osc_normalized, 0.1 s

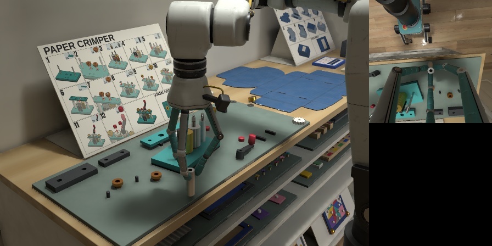R 322 182 73, 0 0 -100, 54 84 0, 13, tips 0 -13 199, 12 7 199, -10 5 199. Base. Camera -152 692 485, 63 -66 -40, -72 -69 -1

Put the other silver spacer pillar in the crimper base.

[0.089, -0.054, 0.084, 0.005, 0.001, -0.032, 1.00, 0.000, 0.000, 0.000, 0.000, 0.000, 0.000, 0.000, 0.000, 0.000, 0.000, 0.000, 0.000]
